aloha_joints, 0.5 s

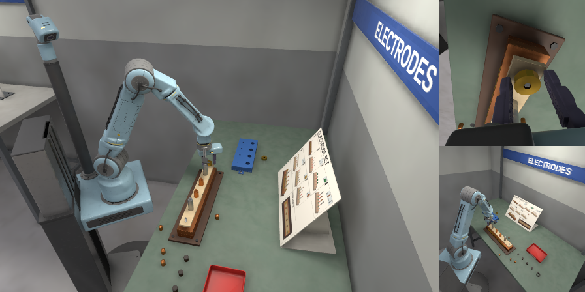R joints 27 22 18 125 -22 41 -95, 445 -80 952, 0 0 -100, 100 -10 0, 37. Torso joints 514. Base. Camera 129 -1042 1734, 31 77 -56, 92 -38 -1
[0.469, 0.378, 0.322, 2.183, -0.392, 0.707, -1.650, 0.52, 0.514, 0.000, 0.000, 0.000]

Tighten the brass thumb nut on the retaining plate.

[0.659, 0.424, 0.526, 2.155, -0.543, 0.752, -2.394, 0.52, 0.514, 0.000, 0.000, 0.000]
